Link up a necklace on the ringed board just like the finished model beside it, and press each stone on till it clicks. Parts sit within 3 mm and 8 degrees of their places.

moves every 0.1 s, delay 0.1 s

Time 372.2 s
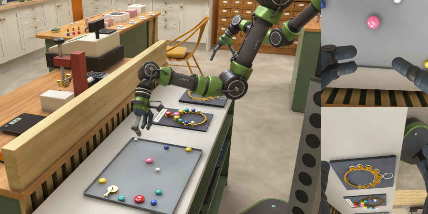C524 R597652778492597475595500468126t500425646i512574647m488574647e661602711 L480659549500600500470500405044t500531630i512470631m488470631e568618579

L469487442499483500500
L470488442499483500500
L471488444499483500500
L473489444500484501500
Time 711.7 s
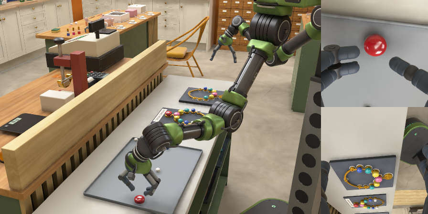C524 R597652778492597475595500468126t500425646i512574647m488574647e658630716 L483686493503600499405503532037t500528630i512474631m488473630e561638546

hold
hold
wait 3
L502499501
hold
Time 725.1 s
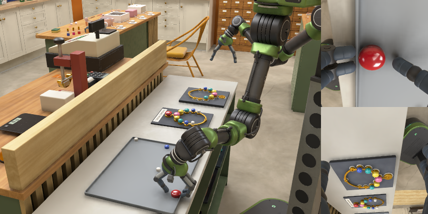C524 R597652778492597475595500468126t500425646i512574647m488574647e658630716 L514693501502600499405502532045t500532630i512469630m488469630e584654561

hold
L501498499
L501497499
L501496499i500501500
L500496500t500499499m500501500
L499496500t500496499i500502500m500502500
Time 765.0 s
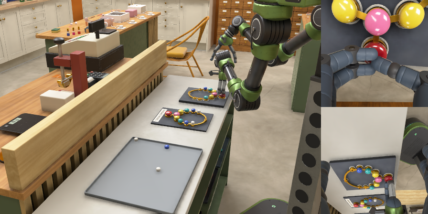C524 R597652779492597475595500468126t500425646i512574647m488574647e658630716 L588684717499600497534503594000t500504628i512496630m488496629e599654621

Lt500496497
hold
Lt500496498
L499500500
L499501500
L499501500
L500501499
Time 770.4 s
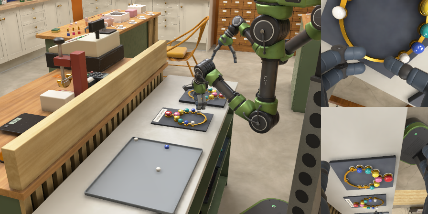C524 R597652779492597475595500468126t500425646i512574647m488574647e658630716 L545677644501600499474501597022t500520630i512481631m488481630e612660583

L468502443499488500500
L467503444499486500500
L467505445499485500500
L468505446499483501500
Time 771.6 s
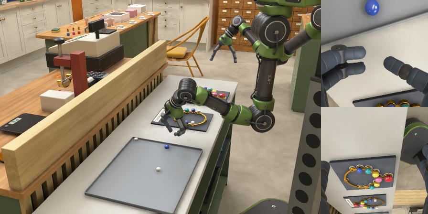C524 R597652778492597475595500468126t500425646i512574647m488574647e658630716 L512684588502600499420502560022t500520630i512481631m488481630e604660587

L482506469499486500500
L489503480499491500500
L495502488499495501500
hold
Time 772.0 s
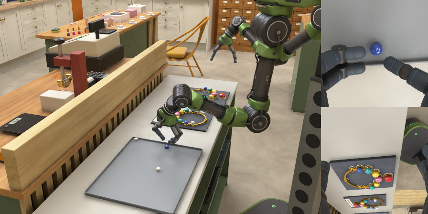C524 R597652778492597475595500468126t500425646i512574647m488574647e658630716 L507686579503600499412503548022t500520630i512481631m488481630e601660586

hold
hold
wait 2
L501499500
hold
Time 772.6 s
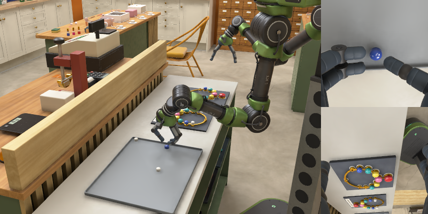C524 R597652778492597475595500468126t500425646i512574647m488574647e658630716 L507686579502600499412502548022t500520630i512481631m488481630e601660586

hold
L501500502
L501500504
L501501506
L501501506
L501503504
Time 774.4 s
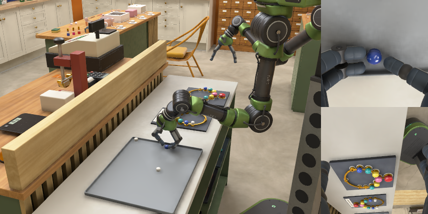C524 R597652778492597475595500468126t500425646i512574647m488574647e658630716 L507693581502600499412502548022t500520630i512481631m488481630e604660587

L501502499
L501502499
hold
L501501499
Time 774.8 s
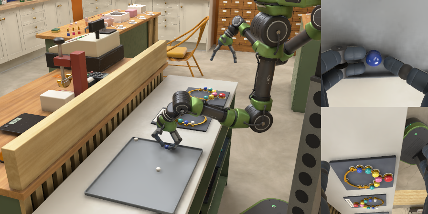C524 R597652778492597475595500468126t500425646i512574647m488574647e658630716 L507694581502600499412502548022t500520629i512481631m488481630e604660587

L501502498
hold
L501499499
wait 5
L500500499
hold
L500501498t500497500i500503500m500502500
Lt500495500i500505500m500505500
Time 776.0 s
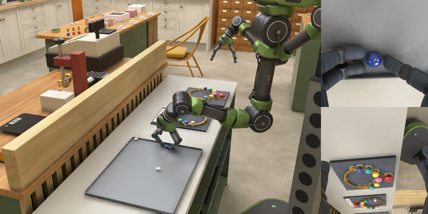C524 R597652778492597475595500468126t500425646i512574647m488574647e658630716 L507694581502600499412502548022t500520630i512481631m488481630e604660587

Lt500495500i500505500
Lt500495500i500505500m500505500
Lt500501500i500505500m500499500
Lt500501500i500502500m500499500
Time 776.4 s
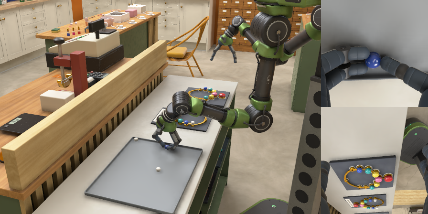C524 R597652778492597475595500468126t500425646i512574647m488574647e658630716 L507694581502600499412502548013t500515629i512486631m488485631e604660587

Lt500498499i500501499m500502499
hold
hold
hold
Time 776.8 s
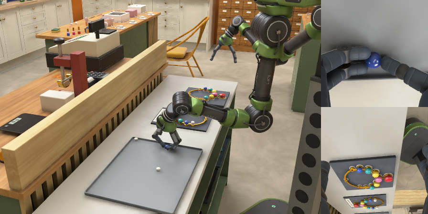C524 R597652778492597475595500468126t500425646i512574647m488574647e658630716 L507694581502600499412502548013t500516629i512486631m488485631e604660587

Lt500497499i500502499
L501502499
L501503499
Lm500503499
L501503499
hold
L501504500
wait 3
L501499499
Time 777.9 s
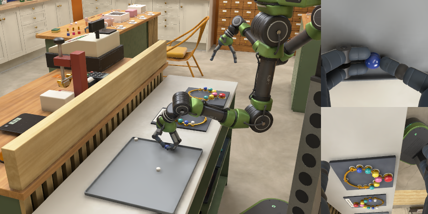C524 R597652778492597475595500468126t500425646i512574647m488574647e658630716 L507694581501600499412502548012t500515628i512486630m488485631e604660587

L501496500
L501495499
L502495498
L511496493500498500500
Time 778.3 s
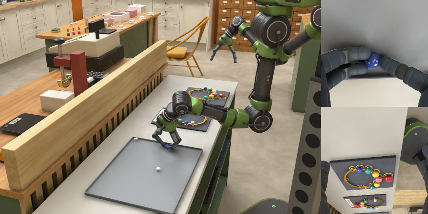C524 R597652778492597475595500468126t500425646i512574647m488574647e658630716 L507693581502600499412502548012t500515629i512486631m488485631e604660587

L522498488500496500500
L533499482501494500500
L539500478500493500500
L542500476500493500500
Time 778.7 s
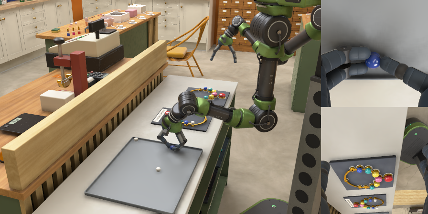C524 R597652778492597475595500468126t500425646i512574647m488574647e658630716 L518693575502600499409502542012t500515629i512486631m488485631e612660589

L542499477500493500500
L542495478500493500500
L541492480500494499500
L539493481500495499500
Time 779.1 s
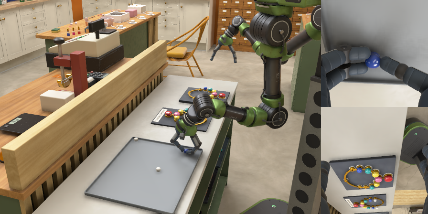C524 R597652778492597475595500468126t500425646i512574647m488574647e658630716 L531691568502600500406502535012t500515629i512486631m488485631e623658594

L535496482
L526498486499498500500
L516499491
L507500495
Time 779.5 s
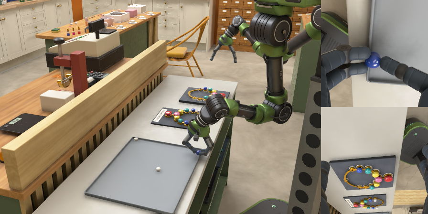C524 R597652779492597475595500468126t500425646i512574647m488574647e658630716 L541690563502600499405502532012t500515629i512486631m488485631e628656600

hold
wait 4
L500500500
L500502500
L500504500
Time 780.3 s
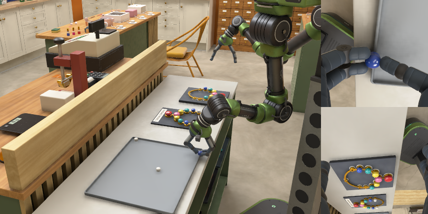C524 R597652779492597475595500468126t500425646i512574647m488574647e658630716 L541690563502600499405502532012t500515629i512486631m488485631e628656601

L500504499
L500504499
hold
L501503499
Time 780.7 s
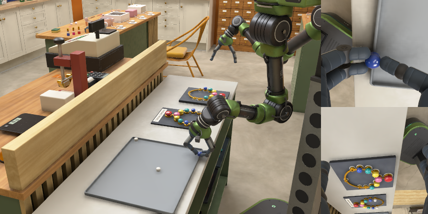C524 R597652779492597475595500468126t500425646i512574647m488574647e658630716 L541692563502600499405502532012t500515629i512486630m488485631e628656601

L501499499
hold
hold
L500500499
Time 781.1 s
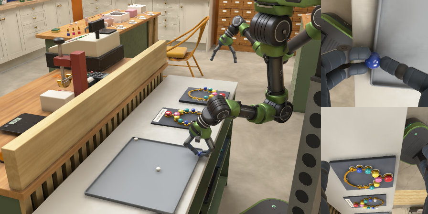C524 R597652779492597475595500468126t500425646i512574647m488574647e658630716 L541691563502600499405502532012t500515629i512486630m488485631e628656601

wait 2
Lt500499500i500501500m500502499
Lt500499500i500501500m500501500
Lt500501500i500499500m500499500
Lt500503500i500497500m500497500
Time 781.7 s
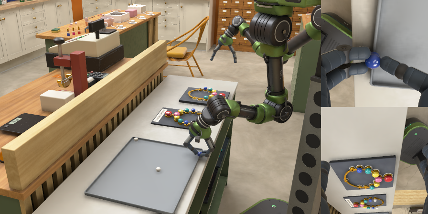C524 R597652779492597475595500468126t500425646i512574647m488574647e658630716 L541691563502600499405502532013t500515629i512486631m488485631e628656601

hold
hold
Li500498500
Li500499500
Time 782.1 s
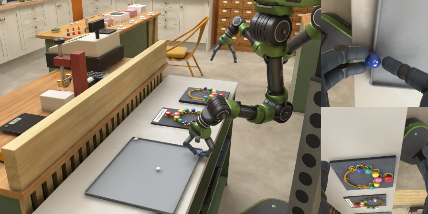C524 R597652779492597475595500468126t500425646i512574647m488574647e658630716 L541691563502600499405502532018t500518629i512483631m488482631e628656601

L501501500500500499500
L501501500500500498500m500501500
L500502500
L500502499499500497500
L500503499
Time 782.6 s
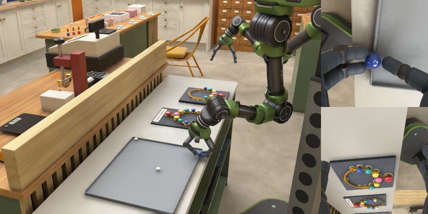C524 R597652779492597475595500468126t500425646i512574647m488574647e658630716 L541692563504600499405505532018t500518629i512483631m488483631e628657600

L501503499499500497500
L501502500
hold
hold
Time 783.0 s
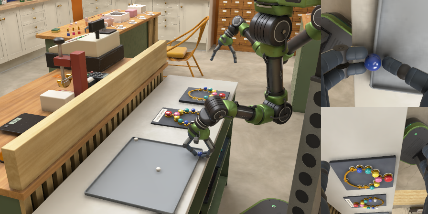C524 R597652779492597475595500468126t500425646i512574647m488574647e658630716 L541693563507600498406507532018t500518629i512483631m488483631e627657599

L500500499
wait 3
Lt500497500i500504500m500504500
Lt500495500i500505500m500505500
Li500505500m500505500
Lt500499500i500501500m500501500
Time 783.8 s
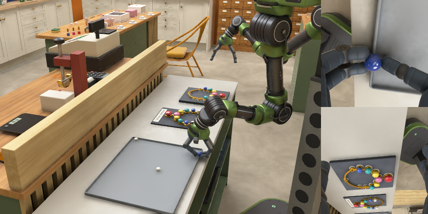C524 R597652779492597475595500468126t500425646i512574647m488574647e658630716 L541693563507600498405507532013t500516630i512486631m488486631e627657599

Lt500498498i500502498m500502498
Lt500496497i500503498m500503498
hold
Lt500495498
Lt500496498
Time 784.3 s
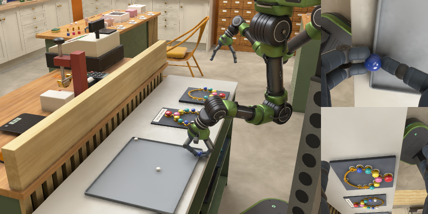C524 R597652779492597475595500468126t500425646i512574647m488574647e658630716 L541693563507600498405507532012t500515629i512486631m488486631e627657599

Lm500504498
hold
hold
L501497499
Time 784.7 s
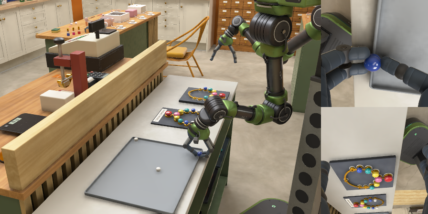C524 R597652779492597475595500468126t500425646i512574647m488574647e658630716 L541693563507600498405507532012t500515629i512486631m488486630e627657599

L501494500
L500487503500501500500
L498482508500504500500
L494480519500510500500
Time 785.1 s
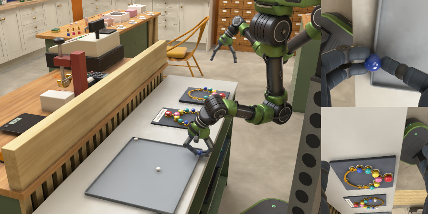C524 R597652779492597475595500468126t500425646i512574647m488574647e658630716 L541690564507600497406507532012t500515629i512486631m488486630e627657598

L492483530500516500500
L489487539500520500500
L488491543501522500500
L487493545501523500500
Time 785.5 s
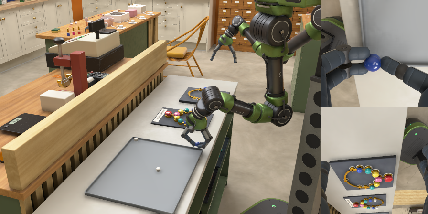C524 R597652779492597475595500468126t500425646i512574647m488574647e658630716 L538685574506600495413508549012t500515629i512486631m488486630e626658593

L487494545501523500500
L487494545501523500500
L487493546501523500500
L487493547501523500500
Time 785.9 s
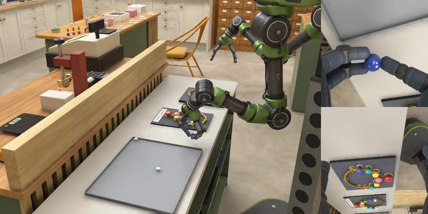C524 R597652779492597475595500468126t500425646i512574647m488574647e658630716 L532682592505600494433508573012t500515629i512486631m488486630e621659588

L488494549501523500500
L493496553501522500500
L499498557501522500500
L506499560501520500500
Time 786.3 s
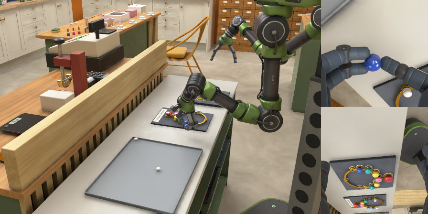C524 R597652778492597475595500468126t500425646i512574647m488574647e658630716 L529681610503600492455508589012t500515629i512486631m488486630e613660586

L512499562501519500500
L516499561501517500500
L519499560501517500500
L520499560501516500500
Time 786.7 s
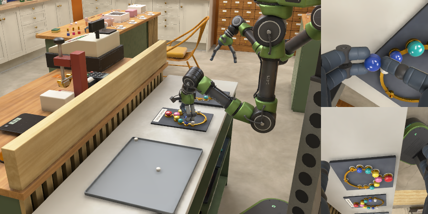C524 R597652779492597475595500468126t500425646i512574647m488574647e658630716 L534681632501600492475509597012t500515629i512486631m488486630e608660586

L520500561501516500500
L519499562501516500500
L518499563502516499500
L517499563502516499500
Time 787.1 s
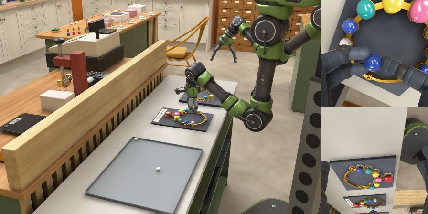C524 R597652779492597475595500468126t500425646i512574647m488574647e658630716 L539681650500600491492509599012t500515629i512486631m488486630e602660590

L518500564501516499500
L518500564501517500500i500504498m500502499
L519500563501517500500
L518500562501517500500
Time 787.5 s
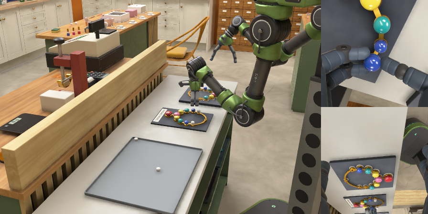C524 R597652779492597475595500468126t500425646i512574647m488574647e658630716 L545681673499600492512509599011t500515629i512486630m488488630e594658601

L518499562501516500500
L517500560501516500500
L516501556501515500500
L514501547501513500500
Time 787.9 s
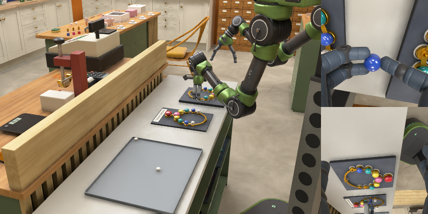C524 R597652779492597475595500468126t500425646i512574647m488574647e658630716 L551681694497600492531509595011t500515629i512486630m488488630e589654615

L511501537501510500500
L507500524501506500500
L505499513501503499500t500497499m500500501
Lt500498500i500503499
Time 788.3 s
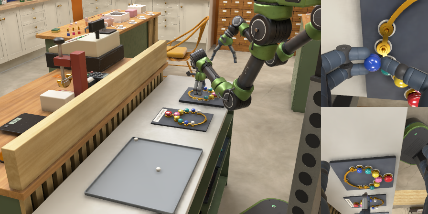C524 R597652779492597475595500468126t500425646i512574647m488574647e658630716 L555682707496600492542508590011t500515629i512486630m488487630e588651622

L501498501501501500500
Lt500498499
Lm500501499
hold
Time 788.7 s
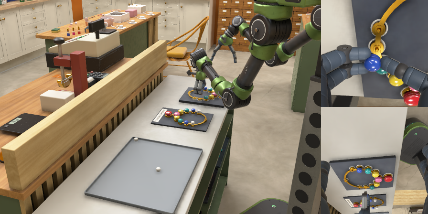C524 R597652779492597475595500468126t500425646i512574647m488574647e658630716 L555682708496600493543508590011t500515629i512487630m488487631e588651622

hold
hold
hold
L500499498
hold
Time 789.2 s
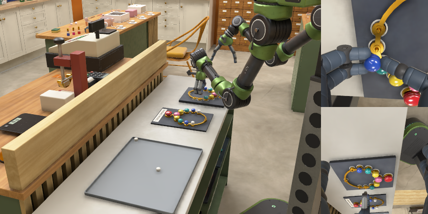C524 R597652779492597475595500468126t500425646i512574647m488574647e658630716 L555681708496600493543508590010t500515629i512487630m488487631e588651622

hold
hold
L500502499
L501504500
L501507501
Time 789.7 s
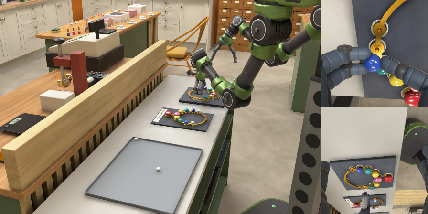C524 R597652779492597475595500468126t500425646i512574647m488574647e658630716 L555682708496600493543508590010t500515629i512487630m488487631e588651622

L501508501
L501509501
L501510501
L501508501
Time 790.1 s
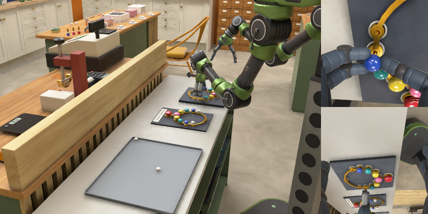C524 R597652779492597475595500468126t500425646i512574647m488574647e658630716 L555686709496600493543508590010t500515629i512487630m488487631e588652622

L500507500
L500504500
L500503499
hold
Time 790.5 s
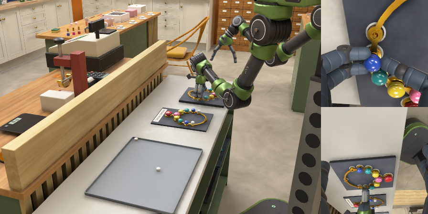C524 R597652779492597475595500468126t500425646i512574647m488574647e658630716 L555688709496600493543508590010t500515629i512487630m488487631e588652622

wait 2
Lt500498499m500502499
hold
Lt500497499
L500500499
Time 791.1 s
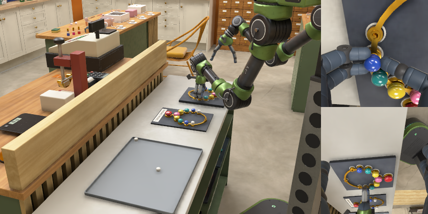C524 R597652779492597475595500468126t500425646i512574647m488574647e658630716 L555688709496600493543508590010t500514629i512487630m488487630e588652622

L500501499
hold
L501501499
L501501499
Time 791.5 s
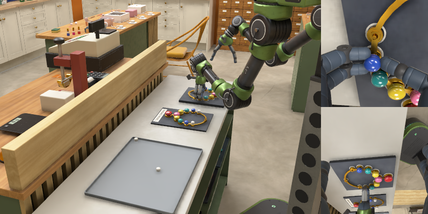C524 R597652779492597475595500468126t500425646i512574647m488574647e658630716 L555688709496600493543508590010t500514629i512487630m488487630e588652622

L501501499
L500501499
L500501499
L500501499
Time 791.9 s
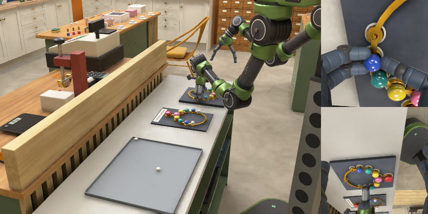C524 R597652779492597475595500468126t500425646i512574647m488574647e658630716 L555689709496600493543508590010t500514629i512487630m488487630e588652621

L500501499
L500501499
hold
L500501498
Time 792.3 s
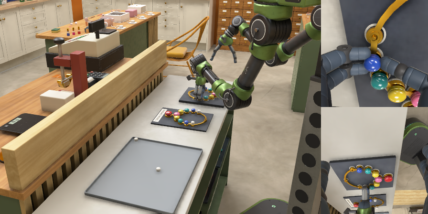C524 R597652779492597475595500468126t500425646i512574647m488574647e658630716 L555689709496600493543508590010t500514629i512487630m488487630e588652621

hold
L500502498
Lt500497498
L500499499i500503499
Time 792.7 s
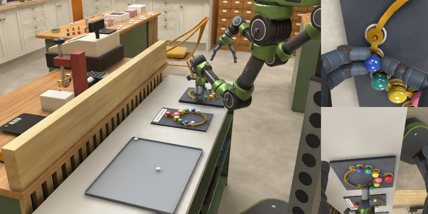C524 R597652779492597475595500468126t500425646i512574647m488574647e658630716 L555690709496600493543508590010t500514629i512487630m488487630e588652621

Lt500496498m500502500
Lt500496498
Lm500503499
hold
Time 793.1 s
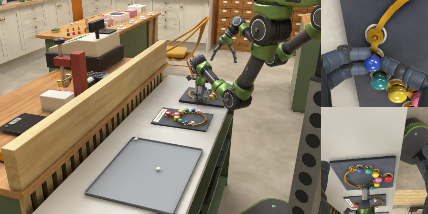C524 R597652779492597475595500468126t500425646i512574647m488574647e658630716 L555689709496600493543508590010t500514629i512487630m488487630e588652621

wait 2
L501500499t500495497i500504498
Lm500504499
Lt500494497i500505498
L501501499
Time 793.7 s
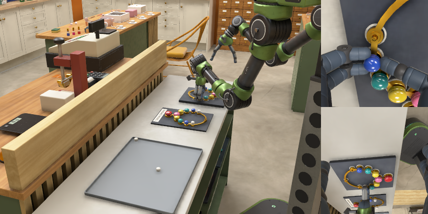C524 R597652779492597475595500468126t500425646i512574647m488574647e658630716 L555689709496600493543508590009t500513628i512487630m488487630e588652621

hold
L501502499
hold
L501503499
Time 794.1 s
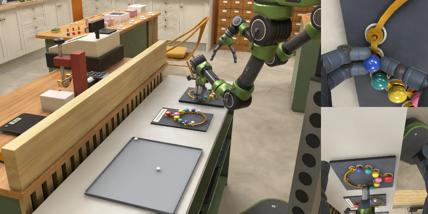C524 R597652778492597475595500468126t500425646i512574647m488574647e658630716 L555689709496600493543508590009t500513628i512487630m488487630e588652621

hold
L500504499
hold
hold
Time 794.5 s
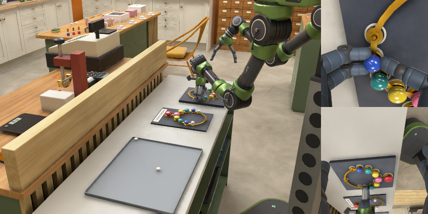C524 R597652778492597475595500468126t500425646i512574647m488574647e658630716 L555690709496600493543508590008t500513628i512488629m488488629e588652621

hold
L501502499
L501500499t500496498i500503499m500503500
Lt500499500i500501500m500501500
Lt500501500i500499500m500499500
